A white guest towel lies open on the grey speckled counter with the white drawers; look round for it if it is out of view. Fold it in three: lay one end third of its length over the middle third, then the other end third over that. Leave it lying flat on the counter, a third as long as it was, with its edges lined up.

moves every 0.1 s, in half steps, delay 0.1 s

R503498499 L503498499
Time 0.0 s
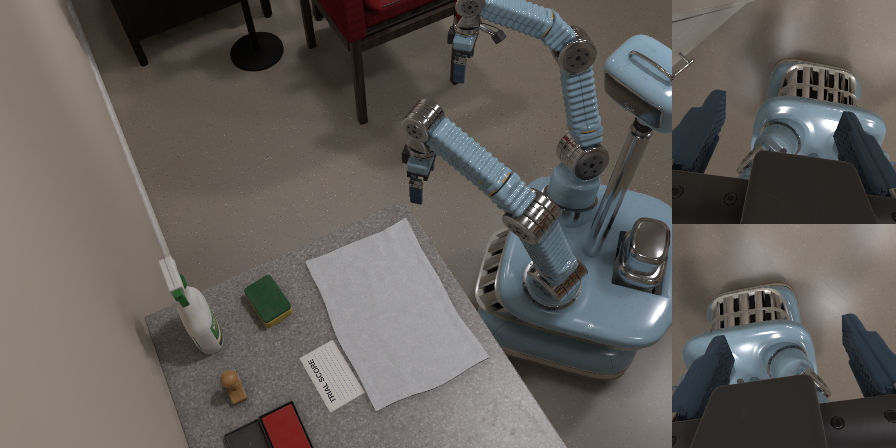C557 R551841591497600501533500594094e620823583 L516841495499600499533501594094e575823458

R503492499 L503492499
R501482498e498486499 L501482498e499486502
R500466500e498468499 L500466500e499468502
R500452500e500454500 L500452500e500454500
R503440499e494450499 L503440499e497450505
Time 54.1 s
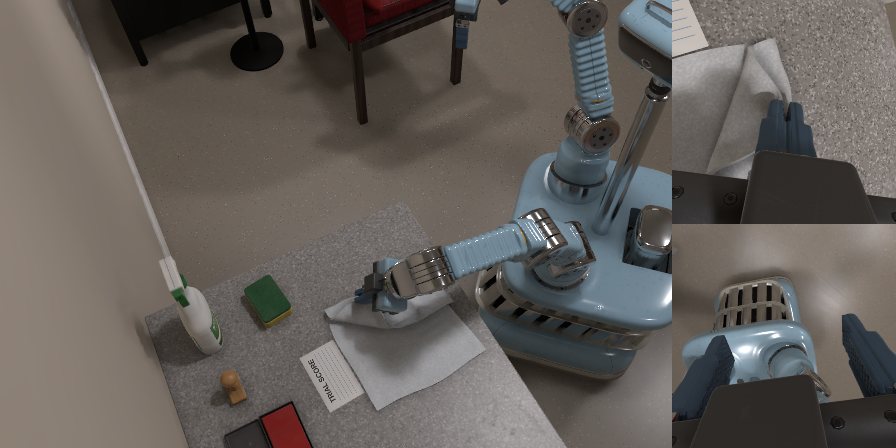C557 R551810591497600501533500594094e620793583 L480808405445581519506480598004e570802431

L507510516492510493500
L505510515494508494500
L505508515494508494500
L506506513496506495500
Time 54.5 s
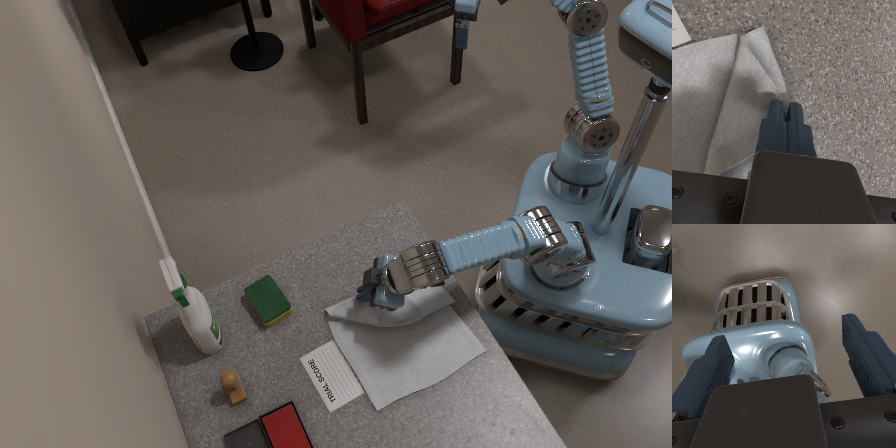C557 R551810591497600501533500594094e620793583 L480811407449584519511484598004e570801432

L507508511496506495500
L507506508498504496514
L505504507498504496505
hold
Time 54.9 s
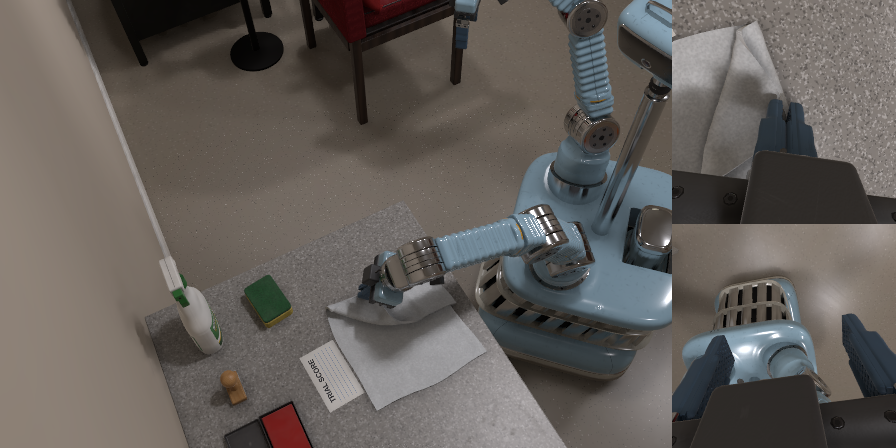C557 R551810591497600501533500594094e620793583 L481813409452586519514487598011e571801433

hold
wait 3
L502494501
L503492499
L501490498501500503500
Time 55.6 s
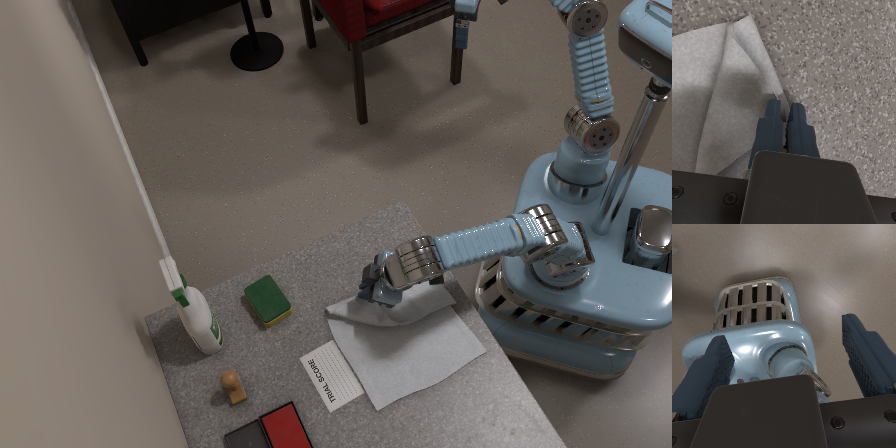C557 R551810591497600501533500594094e620793583 L481813410453586519515487598008e570801433

L501490498
L503492499
hold
hold
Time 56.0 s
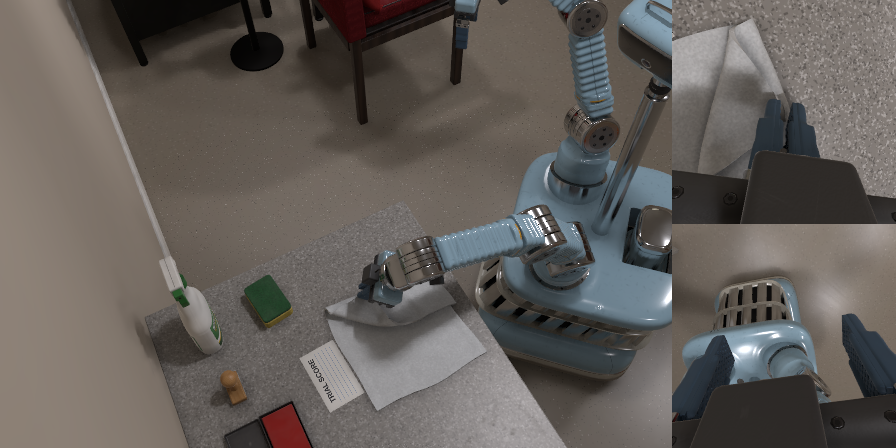C557 R551810591497600501533500594094e620793583 L481812409452586519515487598008e570801433

L501496503500500500504
L502498504
L502498504
hold
hold
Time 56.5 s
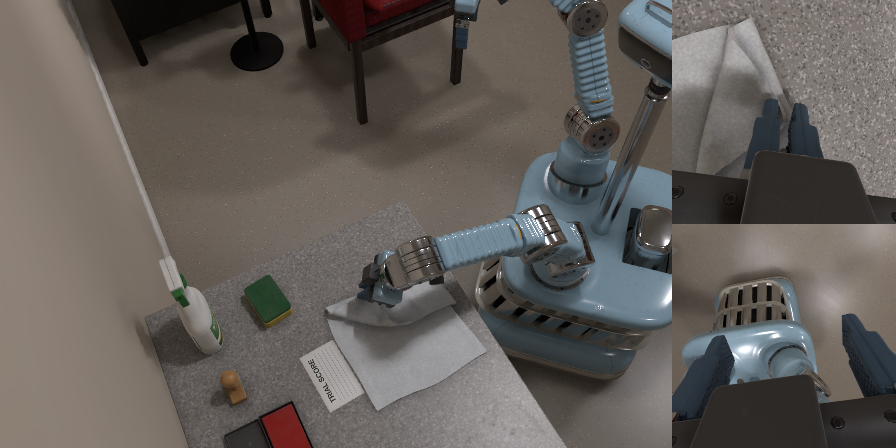C557 R551810591497600501533500594094e620793583 L481812410452586519515487598012e570801433

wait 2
L503492499499500502500
L503490499501498503497
L503488499
hold
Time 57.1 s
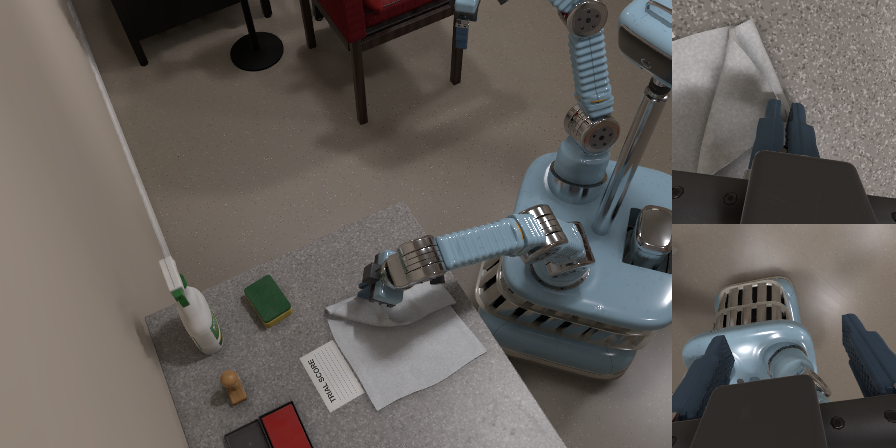C557 R551810591497600501533500594094e620793583 L481811409451585519514487598008e570801433

L502494501
hold
L503494502500500500495
hold
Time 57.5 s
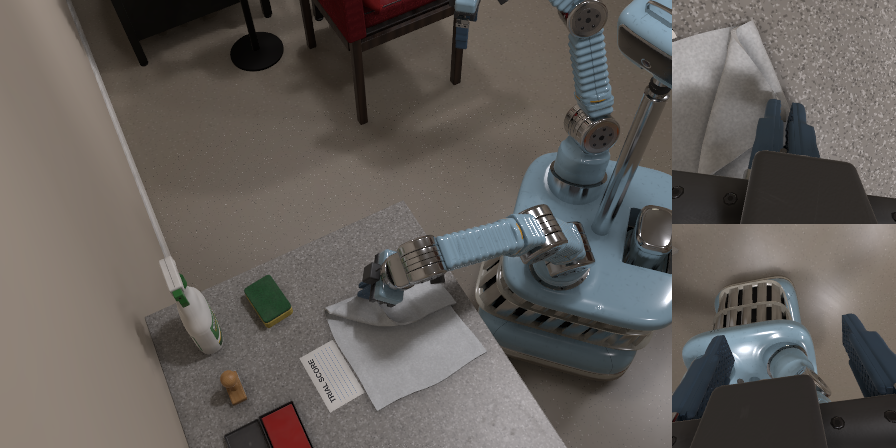C557 R551810591497600501533500594094e620793583 L481811409451585519514486598003e570801433

hold
L502496501
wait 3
L499486490506494506500
L493476480513488510500
L493472473516482512500
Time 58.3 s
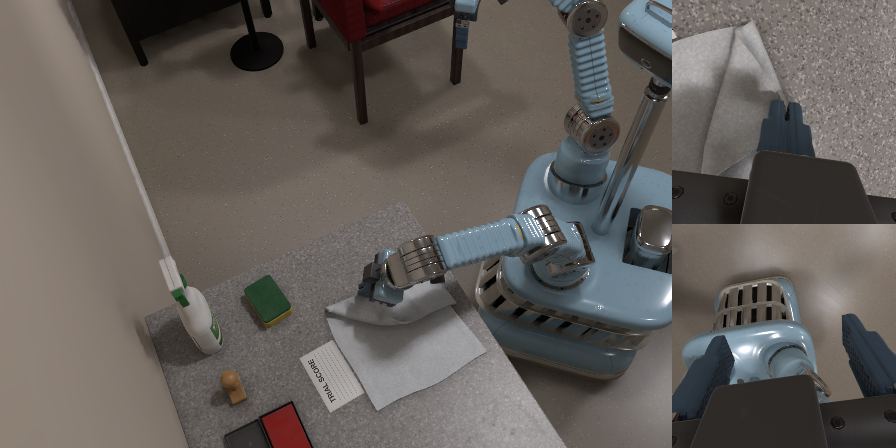C557 R551810591497600501533500594094e620793583 L481810408450584520513485598002e569802432

L490476473516482512500
L492480474515482511500
L490484473516482509500
L491486472516482509500
